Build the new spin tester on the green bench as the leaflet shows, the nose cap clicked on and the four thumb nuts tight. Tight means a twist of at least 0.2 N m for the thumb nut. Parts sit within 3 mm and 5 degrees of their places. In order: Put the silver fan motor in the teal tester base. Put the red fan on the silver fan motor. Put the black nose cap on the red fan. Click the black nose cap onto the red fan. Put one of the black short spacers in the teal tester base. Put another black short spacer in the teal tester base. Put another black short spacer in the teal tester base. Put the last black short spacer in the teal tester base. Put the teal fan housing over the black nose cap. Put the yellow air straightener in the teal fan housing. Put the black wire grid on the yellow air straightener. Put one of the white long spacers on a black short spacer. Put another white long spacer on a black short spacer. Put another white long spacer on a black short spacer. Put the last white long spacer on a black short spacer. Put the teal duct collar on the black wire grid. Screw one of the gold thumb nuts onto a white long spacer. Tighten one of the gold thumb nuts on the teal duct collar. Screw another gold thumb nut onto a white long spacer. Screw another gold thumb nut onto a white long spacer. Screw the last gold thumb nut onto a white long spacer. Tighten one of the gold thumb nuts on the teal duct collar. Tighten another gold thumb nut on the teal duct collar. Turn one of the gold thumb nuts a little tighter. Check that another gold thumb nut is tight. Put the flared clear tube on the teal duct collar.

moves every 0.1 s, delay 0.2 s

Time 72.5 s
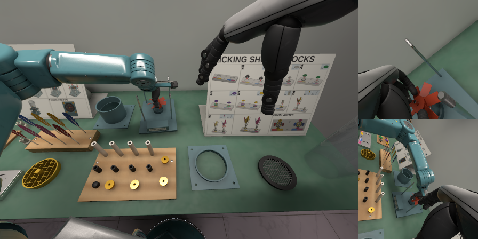C549 R522527291500600500427500568096t515488623i521606624m504606625e601518274 L474587352501600497517497402019t517477606i517429607m506456574e409528305 E512549

L501485500
L500485501
L500485500499501500500
L500486500
L500487500500502500500
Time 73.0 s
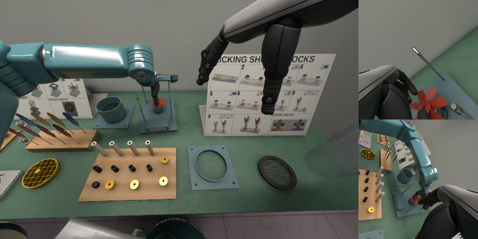C549 R522527291500600500427500568096t515488623i521606624m504606625e601518274 L475581352501600497517497402019t517477606i517429607m506456574e409526305 E512549

L500488501500503500500
L500489502500506500500
L500490502501509500500e494494496
L499490503501511500500
L499490503500513500500
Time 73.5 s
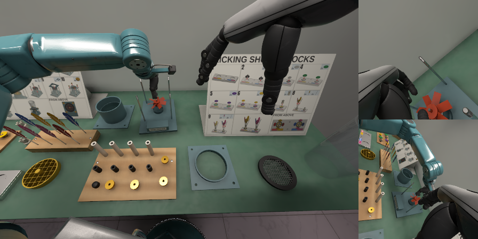C549 R522527291500600500427500568096t515488623i521606624m504606625e601518274 L475574352501600497510497401019t517477606i517429607m506456574e408523304 E512549

L500489503500515500500
L500488503501516499500
L500488503501516499500
L500488503500516500500
L501488503500516500500
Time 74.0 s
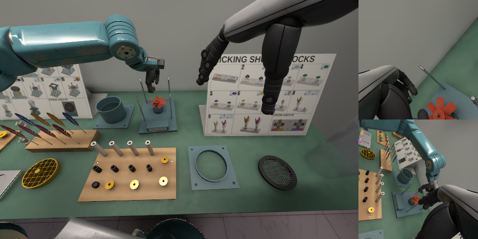C549 R522527291500600500427500568096t515488623i521606624m504606625e601518274 L475568354501600498484498401019t517477606i517429607m506456574e403522301 E512549

L500488503500516500500
L499488503501516500500e495497496
L500488503501516499500
L501488503500516499500
L501489503500516500500
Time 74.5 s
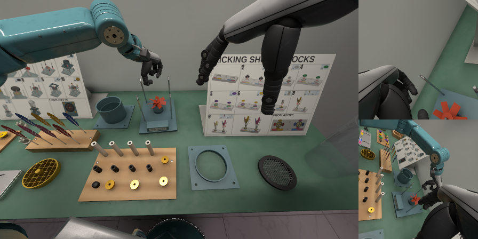C549 R522527291500600500427500568096t515488623i521606624m504606625e601518274 L474562356500600499456499410019t517477606i517429607m506456574e400522299 E512549

L501488503501516500500
L500488503501516500500
L500488503500516500500
L500489503500515500500
L500490503500513500500
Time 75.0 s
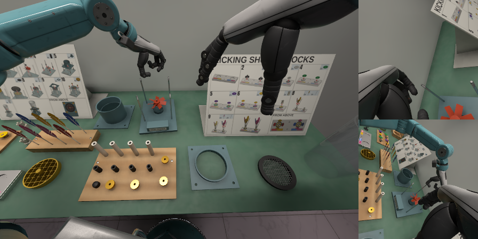C549 R522528292500600500427500568096t515488623i521606624m504606625e601518274 L475556357500600499432500427019t517477606i517429607m506456574e400522299 E512549

L500491503501512500500
L500493502501510500500
L500495501500508500500
L500496501500505500500
L501497501500503500500
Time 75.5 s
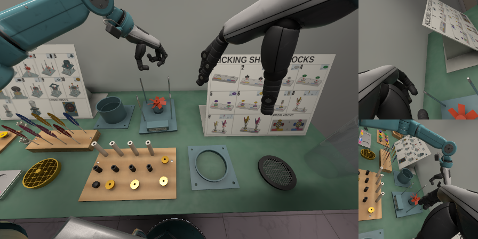C549 R522528292500600500427500568096t515488623i521606624m504606625e601518274 L475551359500600500417500444019t517477606i517429607m506456574e402522300 E512549

L500499500500502500500
L500500500
hold
hold
B500500501
B500500509
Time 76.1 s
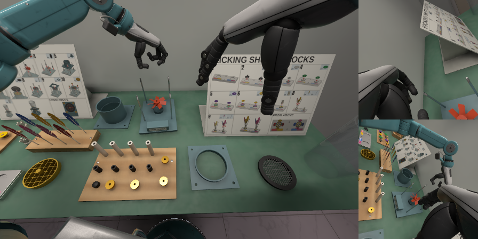C549 R522528292500600500427500568096t515488623i521606624m504606625e601518274 L475550359500600500415500448019t517477606i517429607m506456574e403522301 E512549

B500500524
B500500541
B499500554
B499500562
B500500565
